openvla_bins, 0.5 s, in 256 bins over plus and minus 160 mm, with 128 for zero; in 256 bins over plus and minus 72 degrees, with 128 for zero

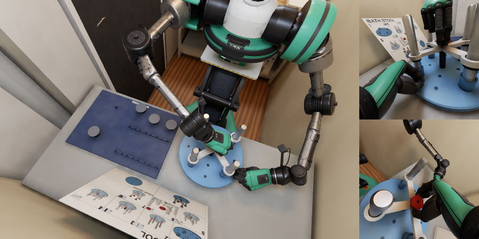R 144 103 702, -1 45 89, 99 14 -6, 36, tips 14 20 124, 24 72 126, 7 71 125, -10 40 59, -21 40 53. L 236 216 755, -46 6 89, 86 -22 46, 0, tips 16 -44 123, 23 -51 125, 6 -48 123, -10 -43 56, -22 -42 51. Base. Camera 804, 2 -45 -89

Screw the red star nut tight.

128 127 129 129 162 194 57 129 128 127 128 128 128 128 128 128 128 130 126 128 128 127 128 128 128 128 128 128 0 128 128 128 128 128 128 128 128 128 128 128 128 128 128 128 128 128 128
